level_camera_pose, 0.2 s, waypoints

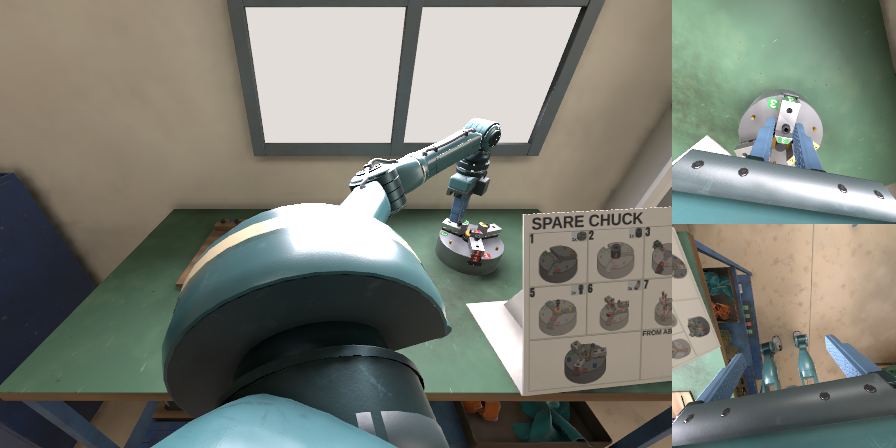R 451 155 -81, 0 100 0, 18 0 -98, 110. L 320 373 601, 1 100 1, 70 -1 72, 26. Base. Head 80 34. Camera 488, 0 56 83, 100 0 0
R613539230500600500518500402110 L580593400501600501570499572026 B500500500 E500500

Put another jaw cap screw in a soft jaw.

L568592402501600501572499570026
